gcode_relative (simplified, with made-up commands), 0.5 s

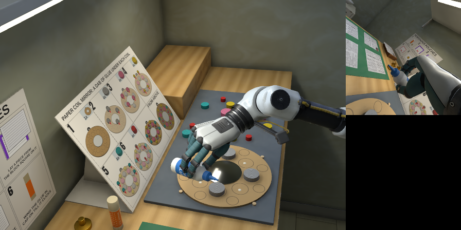R 504 -171 122, 54 19 -82, 58 63 52, 29, tips 15 23 124, 24 67 125, 6 68 125, -10 43 56, -22 42 51. Base. Camera 465 486 684, 10 -84 -53, -99 -8 -7

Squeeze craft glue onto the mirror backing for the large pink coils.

G91 G1 X18.2 Y5.8 Z-2.6 A15.5 B12.8 C-6.0 S14.8
